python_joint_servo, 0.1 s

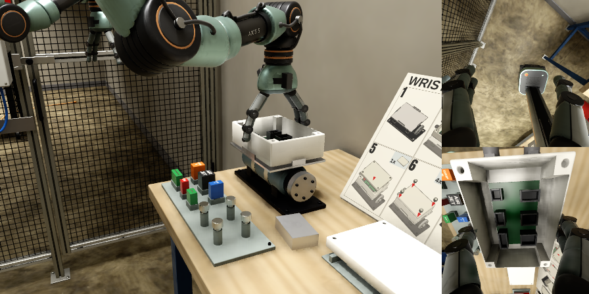R joints 14 22 84 21 -99 27, 485 -381 133, -1 0 -100, 87 -48 -1, 125, tips 0 -72 146, 12 70 146, -12 70 146. L joints 28 9 87 9 -115 90, 547 297 242, 0 0 -100, 0 -100 0, 126, tips 0 75 145, 12 -74 147, -12 -74 147. Torso joints 932. Base. Camera -212 -764 384, 74 57 -34, 61 -80 -1
right.servo_j([0.237, 0.382, 1.469, 0.371, -1.722, 0.467])
right.gripper.move(0.125)
right.move_thumb(0.000, -0.072, 0.146)
right.move_index(0.012, 0.070, 0.146)
right.move_middle(-0.012, 0.070, 0.146)
left.servo_j([0.491, 0.165, 1.525, 0.162, -2.014, 1.563])
left.gripper.move(0.126)
left.move_thumb(0.000, 0.075, 0.145)
left.move_index(0.012, -0.074, 0.147)
left.move_middle(-0.012, -0.074, 0.147)
torso.move(0.932)
base.move(0.000, 0.000, 0.000)

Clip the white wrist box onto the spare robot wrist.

right.servo_j([0.237, 0.376, 1.450, 0.364, -1.706, 0.460])
right.gripper.move(0.110)
right.move_thumb(0.000, -0.032, 0.152)
right.move_index(0.012, 0.035, 0.150)
right.move_middle(-0.012, 0.036, 0.149)
left.servo_j([0.492, 0.164, 1.523, 0.161, -2.013, 1.562])
